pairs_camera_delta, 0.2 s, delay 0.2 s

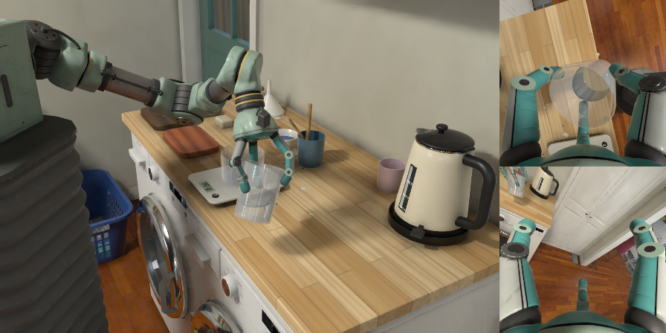R -392 37 434, 97 7 25, 22 29 -93, 142, tips 0 -82 147, 71 41 147, -71 41 147. L 30 33 967, 18 98 -4, -74 11 -67, 76, tips 0 52 146, 36 -19 146, -41 -22 146. Camera 624, 0 -89 -45

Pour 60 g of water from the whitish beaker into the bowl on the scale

R: position x=+0 y=+0 z=+0 rotation rx=-0.1 ry=+0.0 rz=+0.0 | L: position x=-31 y=-53 z=+88 rotation rx=-7.1 ry=-10.5 rz=+4.2 grip=-14 thumb thumb_x=+0 thumb_y=-26 thumb_z=-5 index index_x=-27 index_y=+17 index_z=-10 middle middle_x=+31 middle_y=+23 middle_z=-12
